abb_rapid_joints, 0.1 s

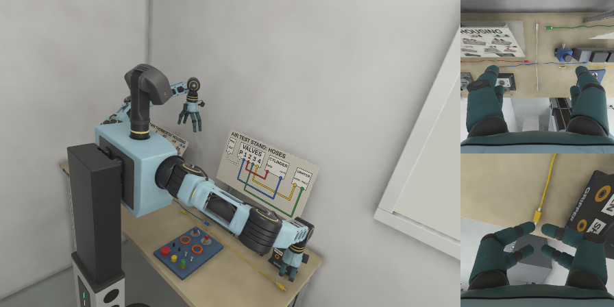R joints 67 91 -92 93 -91 65 165, 372 -525 75, 0 0 -100, 95 31 0, 7, tips 19 -10 122, 19 13 115, -19 13 115, -19 -13 115. L joints 104 46 -76 83 -83 115 -51, 504 261 406, 0 0 -100, 0 -100 0, 112, tips 19 66 131, 19 -66 131, -19 -66 131, -19 66 131. Torso joints 828. Base. Camera -400 -767 856, 72 57 -39, 66 -73 15
T_ROB_R: MoveAbsJ [67.1,90.6,-92.1,93.2,-91.2,64.9,165.1], vmax, fine, tool0;
T_ROB_R: g_MoveTo 7.3;
T_ROB_R: Set_thumb [18.6,-10.3,121.8];
T_ROB_R: Set_index [18.6,13.1,114.7];
T_ROB_R: Set_middle [-18.6,13.2,114.6];
T_ROB_R: Set_ring [-18.6,-13.1,114.6];
T_ROB_L: MoveAbsJ [104.3,46.1,-76.1,82.6,-82.5,115.1,-50.6], vmax, fine, tool0;
T_ROB_L: g_MoveTo 111.7;
T_ROB_L: Set_thumb [18.6,66.1,131.0];
T_ROB_L: Set_index [18.6,-66.1,131.0];
T_ROB_L: Set_middle [-18.6,-66.1,131.0];
T_ROB_L: Set_ring [-18.6,66.2,131.0];
Set_torso [828.5];
Set_base [0.0,0.0,0.0];

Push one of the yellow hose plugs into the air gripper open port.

T_ROB_R: g_MoveTo 8.0;
T_ROB_R: Set_thumb [18.6,-16.3,127.8];
T_ROB_R: Set_index [18.6,8.1,116.7];
T_ROB_R: Set_middle [-18.6,8.2,116.7];
T_ROB_R: Set_ring [-18.6,-8.1,116.6];
Set_base [-0.2,0.1,0.0];
